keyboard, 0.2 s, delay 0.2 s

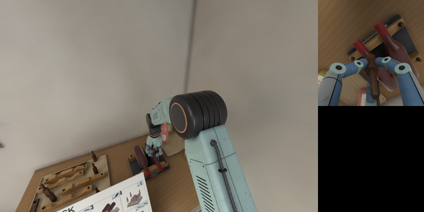R -27 578 507, -1 100 0, -77 -1 64, 18, tips 0 -16 146, 16 8 148, -15 9 147. Base. Camera 743, 0 44 90, 100 0 0

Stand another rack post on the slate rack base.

> d21 f18 w9 e2 x15
